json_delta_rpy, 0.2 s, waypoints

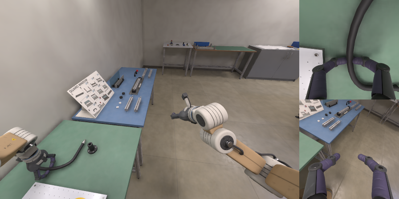R 486 -262 280, 78 -6 -62, 8 -98 20, 46, tips 0 -32 146, 0 31 147. L 485 440 2, 2 0 -100, 98 -18 2, 10, tips 0 15 129, 0 -11 130. Base. Camera 104 -19 661, 79 -18 -58, -22 -98 0

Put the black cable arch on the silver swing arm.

{"right": {"position": {"x": -0.1, "y": -0.1, "z": 0.0}, "index": {"index_x": 0.0, "index_y": 0.1, "index_z": -0.1}}, "left": {"position": {"x": -0.1, "y": 0.6, "z": 2.6}, "grip": 0.00, "thumb": {"thumb_x": 0.0, "thumb_y": -10.2, "thumb_z": -5.4}, "index": {"index_x": 0.0, "index_y": 16.2, "index_z": -9.3}}}
